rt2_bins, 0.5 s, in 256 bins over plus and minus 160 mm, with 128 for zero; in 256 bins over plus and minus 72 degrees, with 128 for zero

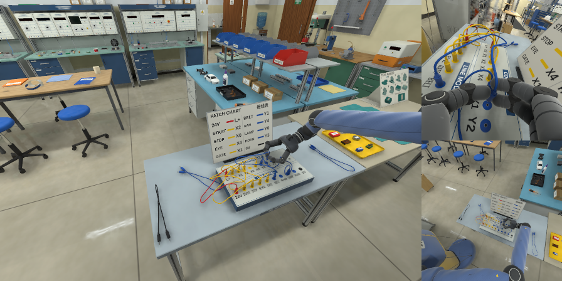R 816 -339 94, -23 84 -50, 93 34 16, 0, tips 0 -13 157, 15 7 159, -15 12 160. Base. Head -2 38. Camera 144 -11 751, 78 -2 -62, -3 -100 -1

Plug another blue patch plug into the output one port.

0 128 128 120 121 121 131 255 128 128 128 128 128 128 128 128 128 128 128 128 128 128
